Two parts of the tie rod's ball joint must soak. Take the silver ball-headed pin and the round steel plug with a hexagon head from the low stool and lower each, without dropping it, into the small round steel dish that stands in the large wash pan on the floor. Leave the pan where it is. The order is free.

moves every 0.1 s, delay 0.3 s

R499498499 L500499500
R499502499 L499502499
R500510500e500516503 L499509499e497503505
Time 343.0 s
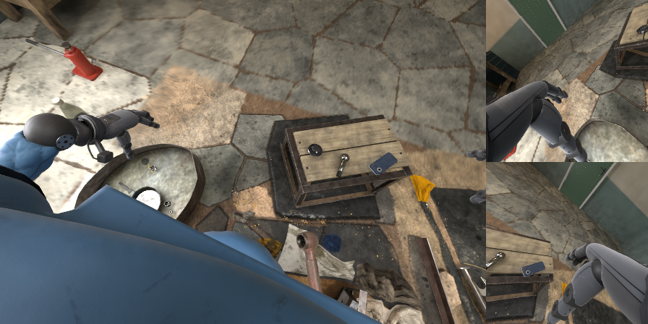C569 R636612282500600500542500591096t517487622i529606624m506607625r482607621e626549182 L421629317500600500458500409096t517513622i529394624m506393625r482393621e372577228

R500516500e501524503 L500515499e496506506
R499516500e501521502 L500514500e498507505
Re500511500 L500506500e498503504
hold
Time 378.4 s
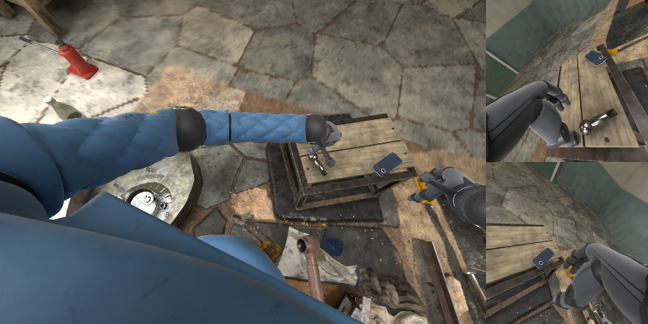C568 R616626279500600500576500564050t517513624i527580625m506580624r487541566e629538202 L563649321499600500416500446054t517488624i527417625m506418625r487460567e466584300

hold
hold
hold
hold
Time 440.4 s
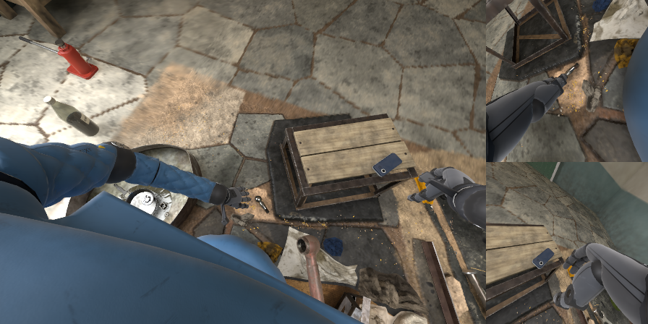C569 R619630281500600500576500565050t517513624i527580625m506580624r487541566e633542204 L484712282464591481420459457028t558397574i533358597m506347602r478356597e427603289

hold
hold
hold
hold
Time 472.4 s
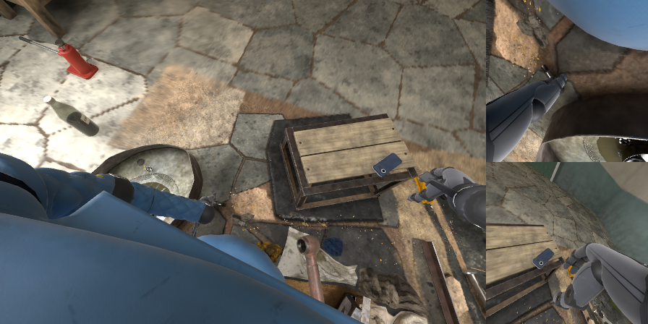C569 R619630281500600500576500565050t517513624i527580625m506580624r487541566e633542204 L446719287423553535439422483028t558397574i533357596m506347602r478356597e426609272

Li500499500m500498496
hold
Li499501501
Lm500498496
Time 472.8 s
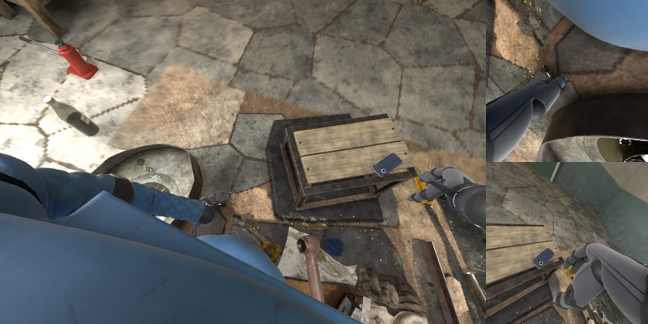C569 R619630281500600500576500565050t517513624i527580625m506580624r487541566e633542204 L446719287423553535439422483028t558397574i533357596m506347602r478356597e426609272

Lm500498495
hold
Li499501502m500498495
hold
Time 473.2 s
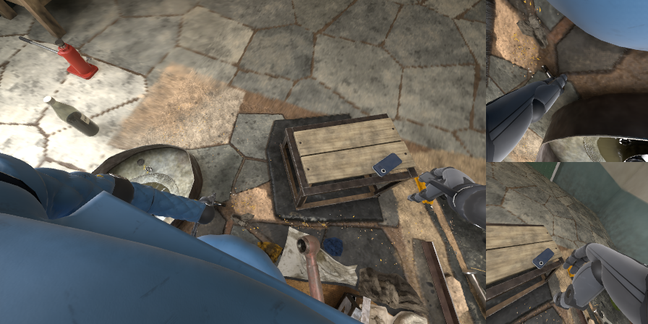C569 R619630281500600500576500565050t517513624i527580625m506580624r487541566e633542204 L446719287423553535439422483028t558397574i533357596m506347602r478356597e426609272

Lm500495493
hold
Li499501501m500498498
Lm500495493
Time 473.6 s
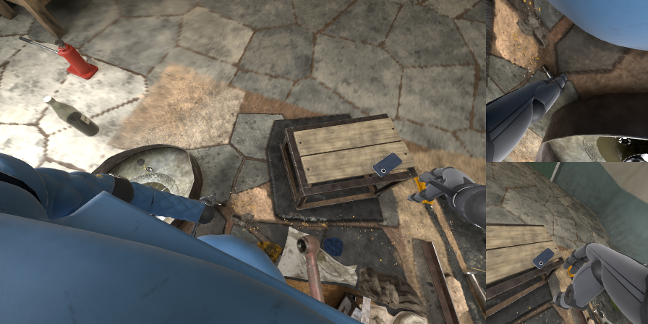C569 R619630281500600500576500565050t517513624i527580625m506580624r487541566e633542204 L446719287423553535439422483028t558397574i533357596m506348600r478356597e426609272

Lm500499499
Li499502502m500499500
hold
Li499502503m499495495
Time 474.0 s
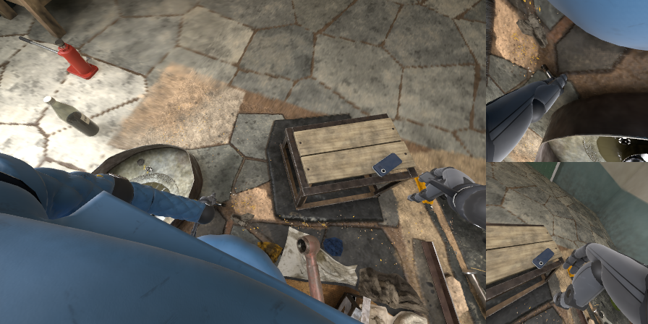C569 R619630281500600500576500565050t517513624i527580625m506580624r487541566e633542204 L446719287423553535439422483029t558397574i533356596m506347599r478356597e426609272

Lm499497497
Li499502502m499498498
Li499503503
Lm499498499
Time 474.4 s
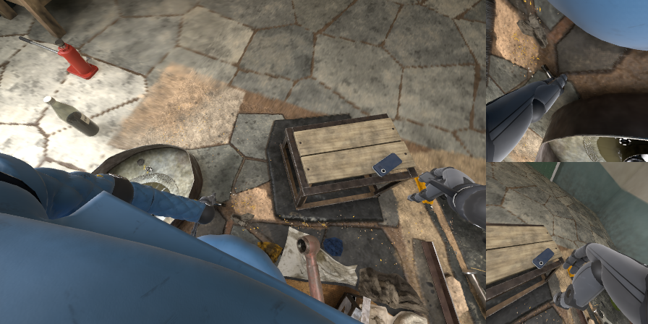C569 R619630281500600500576500565050t517513624i527580625m506580624r487541566e633542204 L446719287423553535439422483029t558397574i533357596m506347600r478356597e426609272

Li499502502m499499499
hold
Li499501501m499498498
Lm499499498
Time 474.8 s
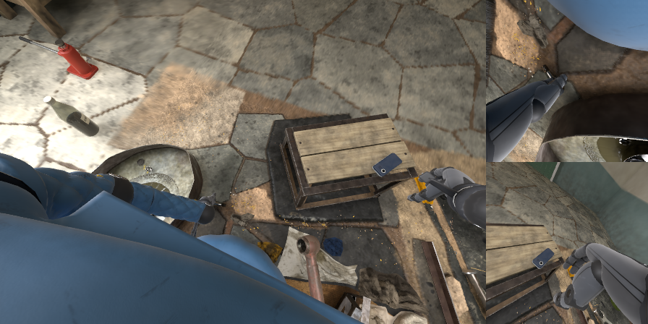C569 R619630281500600500576500565050t517513624i527580625m506580624r487541566e633542204 L446719287423553535439423483028t558397574i533358597m506347602r478356597e426609272

hold
Lm499498498
Lm499499499
hold
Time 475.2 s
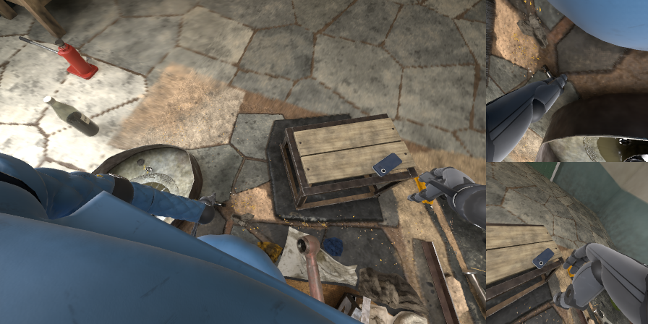C569 R619630281500600500576500565050t517513624i527580625m506580624r487541566e633542204 L446719287423553535439423483028t558397574i533358597m506348601r478356597e426609272

Lm499498498
Lm499499499
hold
hold
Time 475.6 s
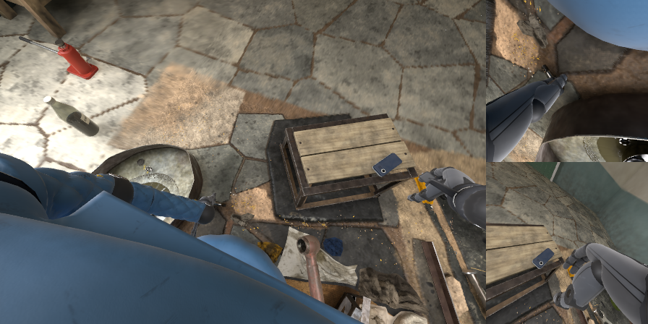C569 R619630281500600500576500565050t517513624i527580625m506580624r487541566e633542204 L446719287423553535439423483028t558397574i533358597m506347601r478356597e426609272

Lm499498498
Lm499499498
Lm499498497
Li499501501m499499498
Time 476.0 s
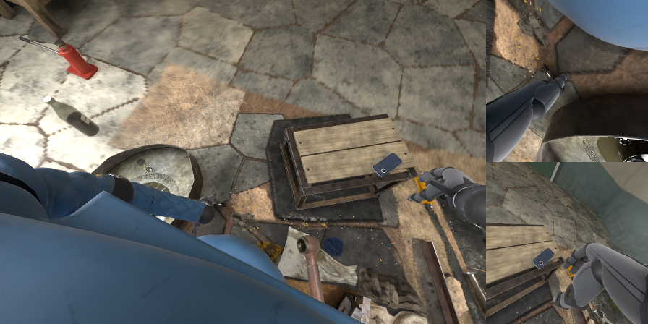C569 R619630281500600500576500565050t517513624i527580625m506580624r487541566e633542204 L446719287423553535439423483028t558397574i533358597m506347601r478356597e426609272

hold
Lm499499498
hold
Li499501502m499499499
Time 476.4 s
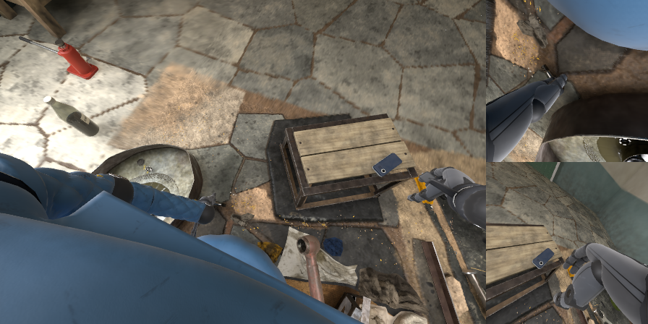C569 R619630281500600500576500565050t517513624i527580625m506580624r487541566e633542204 L446719287423553535439423483028t558397574i533357596m506347601r478356597e426609272

Li499501502m499500500
Lm499500500
Li499501501m499500500
Li499500500m499500500
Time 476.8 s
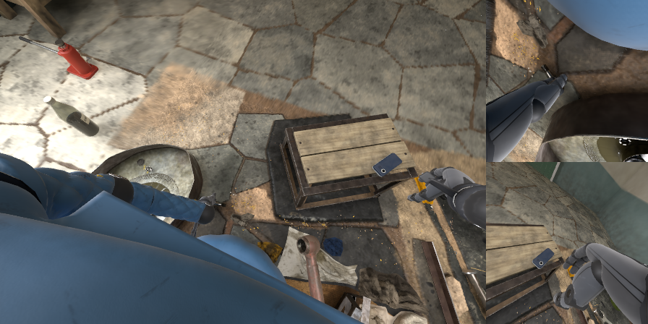C569 R619630281500600500576500565050t517513624i527580625m506580624r487541566e633542204 L446719287423553535439423483028t558397574i533357597m506347601r478356597e426609272

Lm499500501
hold
Lm499499500
Lm499499499
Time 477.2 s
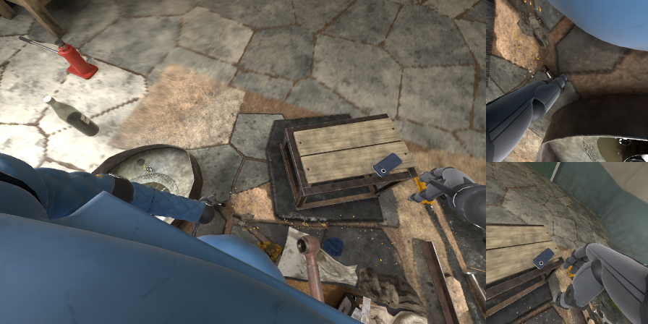C569 R619630281500600500576500565050t517513624i527580625m506580624r487541566e633542204 L446719287423553535439423483028t558397574i533357597m506348601r478356597e426609272

Lm499498498
Li499500500m499502502
Lm499503503
Lm499501501
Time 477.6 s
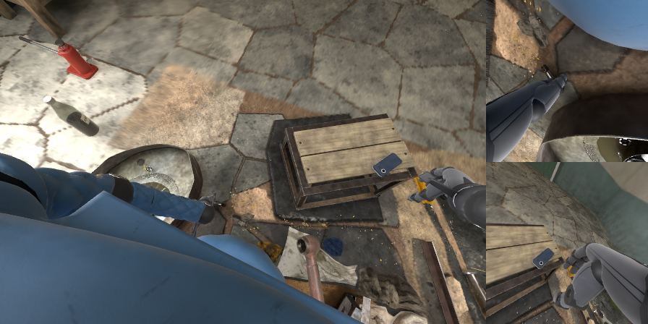C569 R619630281500600500576500565050t517513624i527580625m506580624r487541566e633542204 L446719287423553535439423483028t558397574i533357597m506347602r478356597e426609272

Li499500500m499499498
Li499500500m499498497
Li499501500m499498497
hold
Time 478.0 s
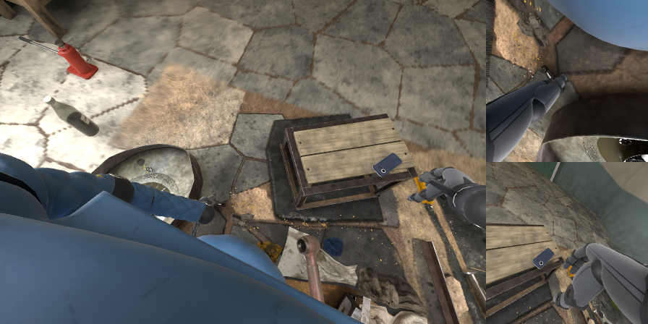C569 R619630281500600500576500565050t517513624i527580625m506580624r487541566e633542204 L446719287423553535439422483028t558397574i533357596m506348602r478356597e426609272

Li499501501m499498498
Li499500500m499498498
Lm499498498
Li499501501m499499498
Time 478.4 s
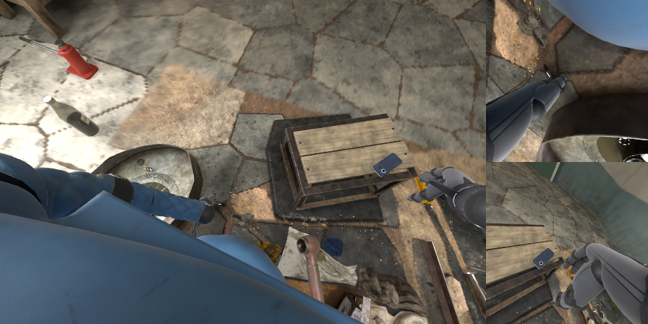C569 R619630281500600500576500565050t517513624i527580625m506580624r487541566e633542204 L446719287423553535439422483028t558397574i533357595m506347601r478356597e426609272

Li499500501m499499498
L500499499i499500501m499499498
L499499497i499501502m499499499
L497500495m499500500
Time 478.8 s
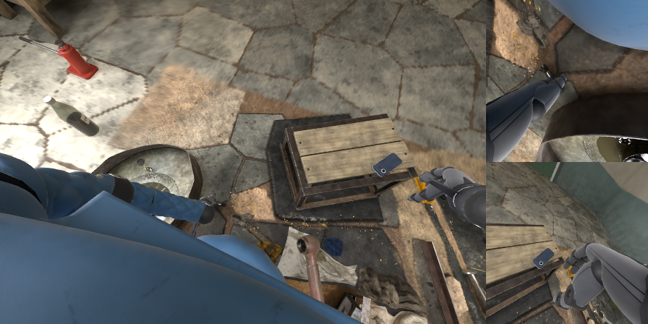C569 R619630281500600500576500565050t517513624i527580625m506580624r487541566e633542204 L446719287423553535439422483028t558397574i533357596m506347601r478356597e426609272

L496500493i499502502m499500500
L495499493m499500500
L494499493499501501500i499501501m499500501
L495498494m499500501
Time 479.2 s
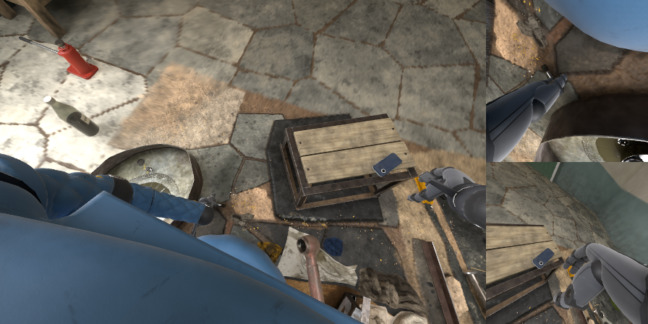C569 R619630281500600500576500565050t517513624i527580625m506580624r487541566e633542204 L445719286423553535439423482028t558397574i533357597m506347601r478356597e425610271

L497493496i499500500m499500501
L500487498m499500500
L502481500i500499499
L503477500m500501501e488494510
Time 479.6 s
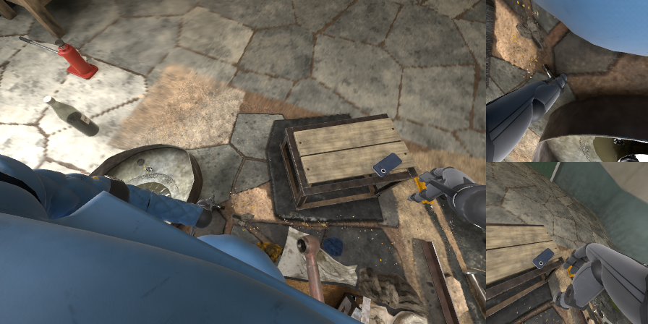C569 R619630281500600500576500565050t517513624i527580625m506580624r487541566e633542205 L444718283423553535439423483028t558397574i533358597m506346601r478356597e422609271

L504471500e486492512
L505467499500499500500m500500499e484492510
L504473499501496498500m500500499e486493507
L504483501502493495500m500501500
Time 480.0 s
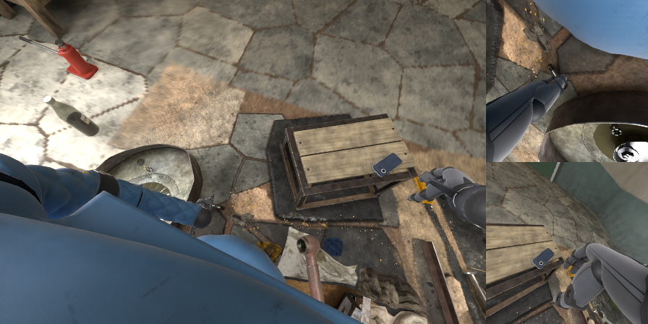C569 R619630281500600500576500565050t517513624i527580625m506580624r487541566e633542204 L446708283423553535439423483027t558397574i533357596m506349604r478356597e416606275

L504493503502489493500m500497495
L504501502502486491500
L504505502502486490500
L504505502502486490500
